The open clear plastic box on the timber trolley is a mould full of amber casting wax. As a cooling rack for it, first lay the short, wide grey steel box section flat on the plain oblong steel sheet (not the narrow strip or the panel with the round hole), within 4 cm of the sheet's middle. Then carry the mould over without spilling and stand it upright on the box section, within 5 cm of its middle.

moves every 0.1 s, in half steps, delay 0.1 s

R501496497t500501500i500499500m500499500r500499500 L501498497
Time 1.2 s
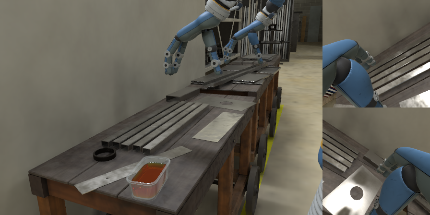C516 R610546646500600500410500543154t526483696i537667699m507668700r478668694e648406559 L531539525500600500590500456153t526517696i537333698m507332700r478331694e584405423

R494498502t500504501i500496501m500495500r500495500
R482502510500502500500i500495501
R458512525t500504501i500496501m500495500r500495500
R432520543500502500500t500506502i500497501m500501500
R410528557501504502500t500502501i500499500m500498500
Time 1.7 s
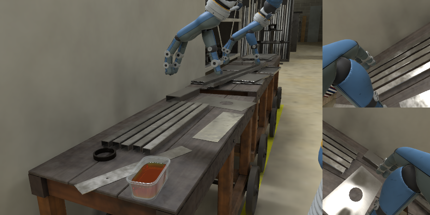C516 R605548650500600499410501544148t527488698i537661700m507662700r478662694e644409561 L531539525500600500590500456153t526517696i537333698m507332700r478331694e584405423

R396532564501504502500
R392532568501504502500
R389530571501504504500 L502496495
R389530571504504505500
R385530570504506505500
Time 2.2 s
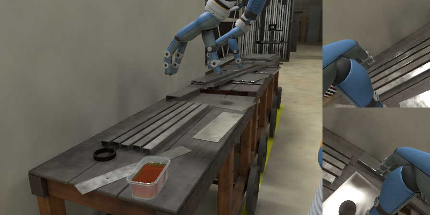C516 R584555664501600496411503546146t526489698i537661700m507661700r478662694e632423571 L531539525500600500590500456153t526517696i537333698m507332700r478331694e584404423

R385530570504506505500
R384530573504506505500
R384530575505506507500
R386532574
R387538570505506507500
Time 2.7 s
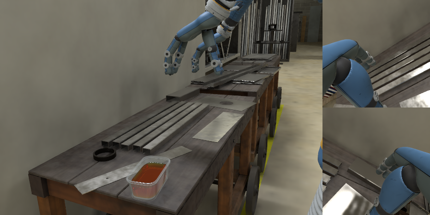C516 R561563679501600495413503550146t526489698i537661700m507661700r478662694e621444580 L531539525500600500590500456153t526517696i537333698m507332700r478331694e584404423

R388548567
R394558565506506506500
R399564563
R410568557507504508500
R424568550
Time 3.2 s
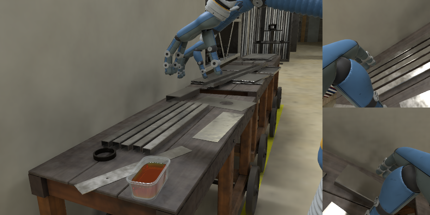C516 R540575692502600495415504552146t527489698i537661700m507661700r478662694e617472592 L531539525500600500590500456153t526517696i537333698m507332700r478331694e584404423

R442564540
R460550525
R475534513
hold
hold
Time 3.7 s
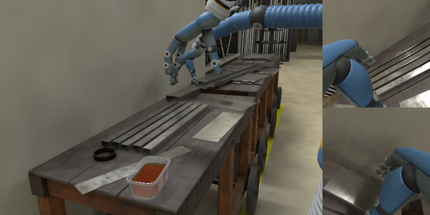C516 R531585699500600496415502552146t527489698i537661700m507661700r478662694e620491601 L531539525500600500590500456153t526517696i537333698m507332700r478331694e584404423

hold
hold
hold
R504508494
R504522494
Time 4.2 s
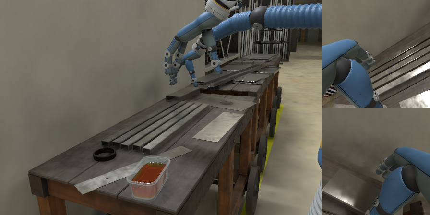C516 R530586699498600497415500552146t527489698i537661700m507661700r478662694e620491600 L531539525500600500590500456153t526517696i537333698m507332700r478331694e584404423

R504546494500502500500
R504564494
R504566494
R504558492
R503540490
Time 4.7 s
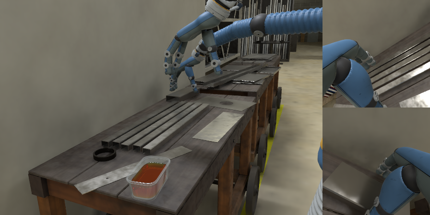C516 R530598699499600497415501553146t527489698i537661700m507661700r478662694e622502603 L531539525500600500590500456153t526517696i537333698m507332700r478331694e584404423

R503524490
hold
R506500492
hold
hold
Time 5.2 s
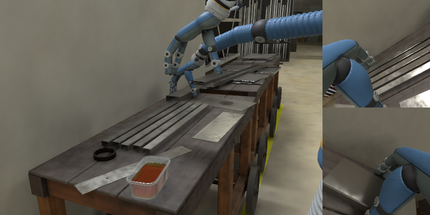C516 R529602699499600497415501553146t527489698i537661700m507661700r478662694e624506604 L531539525500600500590500456153t526517696i537333698m507332700r478331694e584404423

hold
hold
Rt500506500i500492500m500492500r500492500 Lt500492502i500508501m500508500r500508500
Rt500509500i500488500m500488500r500488500 Lt500497501i500502501m500501500r500506500
Ri500489500m500488500r500488500 Lt500484504i500509503m500507501r500506500
Ri500489500m500488500r500488500 Lt500495500i500505500m500505500r500504500
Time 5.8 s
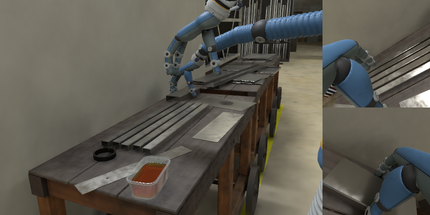C516 R529602699499600497415500553127t527497700i537649700m507650700r478651694e624506604 L531539525500600500590500456148t527511698i537337700m507336700r478338694e584404423

Ri500489500m500488500r500488500 Li500504500m500504500r500504500
Rt500503498i500489500m500488500r500488500 Li500499498m500503499r500503500
Rt500509499i500489500m500488500r500488500 Lt500499500i500498500
Rt500510500i500489500m500489500r500490500 Lt500486502i500507501m500506500
Rt500511500i500496500m500495500r500495500 Lt500501500i500502500m500501500
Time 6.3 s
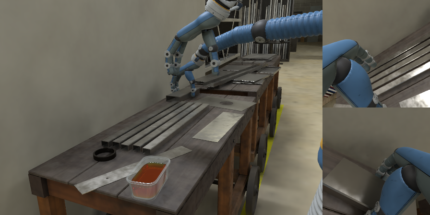C516 R529602699498600497415500553100t527506698i537632700m507632700r478632694e624506604 L531539525500600500590500456134t527503699i537343701m507343699r478342694e584404423

Rt500512500i500501500m500501500r500501500 Li500500499
Rt500504500i500498499m500498499r500499500
Rt500514500i500490499m500493499r500497500
Rt500525499i500482498m500489498r500495500
R511492490t501530498i500481498m500489498r500495499
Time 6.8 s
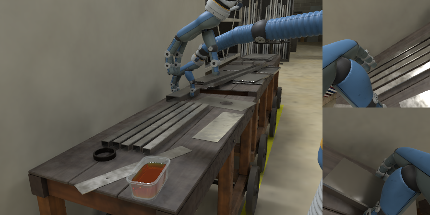C516 R529602699499600497415500553095t527511698i537631699m507631699r478632694e624506604 L531539525500600500590500456138t527507698i537343700m507344699r478342694e584404423

Rt501532497i500480498m500487498r500495499
hold
hold
R511490490t501532498
R511486490
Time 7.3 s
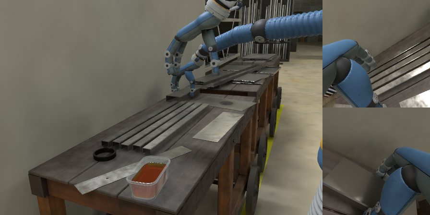C516 R529602699498600497415500553094t527511698i537631699m507631699r478631693e624506604 L531539525500600500590500456138t527507698i537343700m507344699r478342694e584404423

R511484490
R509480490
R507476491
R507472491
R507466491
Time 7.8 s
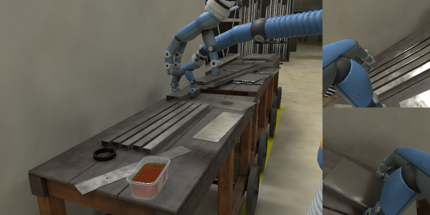C516 R530602699499600497415501553094t528511698i537630699m507630699r478631693e623504603 L531539525500600500590500456138t527507698i537343700m507344699r478342694e584404423

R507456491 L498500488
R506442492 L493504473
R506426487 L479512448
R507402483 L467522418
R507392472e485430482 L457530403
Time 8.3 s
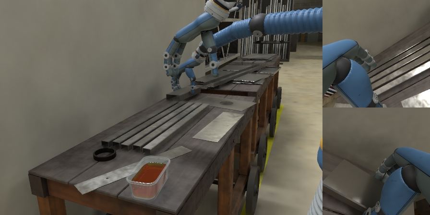C516 R530595698498600497415500553094t527510698i537630699m507630700r478630693e620496600 L528541519500600499590500456138t527507698i537343700m507344699r478342694e583404419

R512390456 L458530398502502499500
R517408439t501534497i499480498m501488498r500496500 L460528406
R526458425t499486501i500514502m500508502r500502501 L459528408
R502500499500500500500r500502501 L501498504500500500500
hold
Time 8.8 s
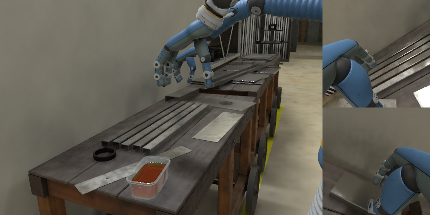C516 R531579689496600499416497554071t527528698i537623700m507626699r478628694e614473589 L520547501501600501589500455138t527507698i537343700m507344699r478342694e577405407

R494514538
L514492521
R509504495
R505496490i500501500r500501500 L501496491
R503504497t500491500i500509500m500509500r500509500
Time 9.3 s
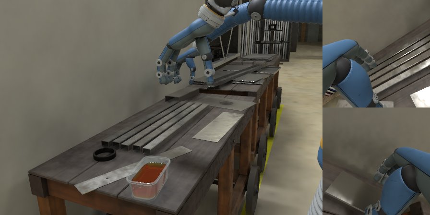C516 R530581694496600498415498553080t527522698i537627700m507628700r478628694e616480593 L523544508500600500589500455138t527507698i537343700m507344699r478342694e580404412

R500520506t500483500i500518500m500517500r500518500
R502546512499500498500t500476500i500522500m500524500r500523500
R503572514497498499500t500477500i500520500m500524499r500524500
R503586509t500483500m500516500
R503586503i500509500m500508500
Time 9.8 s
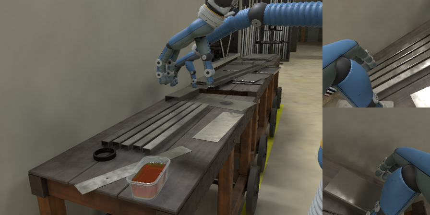C516 R529590696498600497415500553140t526491698i537656700m507659699r478660694e619492599 L523545508500600501589500455138t527507698i537343700m507344699r478342694e580404411

R504570499501500502500
R504548494
R504526494
hold
hold
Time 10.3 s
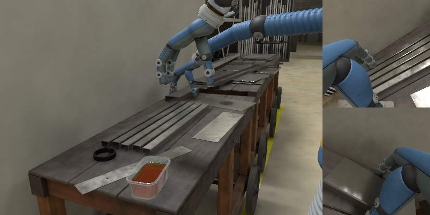C516 R529601697498600497415500553146t526489698i537661700m507661700r478661694e621502602 L523544508500600501589500455138t527507698i537343700m507344699r478342694e580404411

hold
hold
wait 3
R507492491
R509490490
R509488488
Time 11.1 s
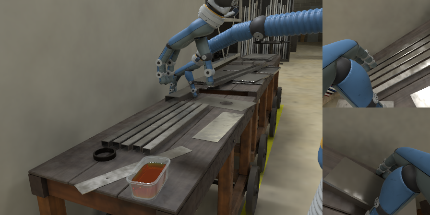C516 R529602697498600497415500553146t526489698i537661700m507661700r478661694e621501601 L523544508500600501589500455138t527507698i537343700m507344699r478342694e580404411

hold
hold
hold
hold
Rt500503500i500498500m500497500r500498500
Rt500511500i500489500m500489500r500490500
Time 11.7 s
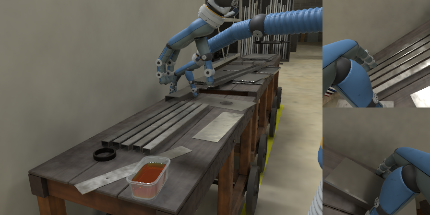C516 R529601696498600497415500553146t526489698i537660700m507661700r478661694e620500601 L523544508500600501589500455138t527507698i537343700m507344699r478342694e580404411

Rt500511500m500489500r500489500
Rt500509499i500490499m500489499r500489500
Rt500510500i500490500m500488500r500489500
Rt500511500i500489500m500488500r500489500
Rt500512500i500488500m500488500r500489500
